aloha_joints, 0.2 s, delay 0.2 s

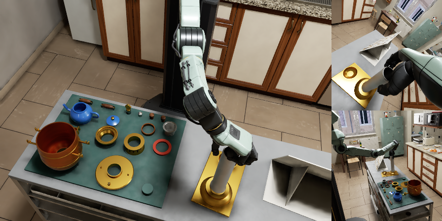R joints -19 63 45 36 -96 -68, 725 358 276, 0 0 -100, -9 100 0, 66, tips 20 13 149, 31 98 150, 8 99 150, -13 48 79. Torso joints 691. Base. Camera 1274 299 1093, -61 -18 -77, -33 94 4
[-0.337, 1.101, 0.783, 0.628, -1.678, -1.183, 0.57, 0.020, 0.013, 0.149, 0.031, 0.098, 0.150, 0.008, 0.099, 0.150, -0.013, 0.048, 0.079, 0.691, 0.000, 0.000, 0.000]

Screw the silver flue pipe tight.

[-0.338, 1.101, 0.784, 0.628, -1.678, -1.181, 0.46, 0.020, 0.019, 0.149, 0.031, 0.090, 0.150, 0.008, 0.091, 0.150, -0.013, 0.048, 0.079, 0.691, 0.000, 0.000, 0.000]
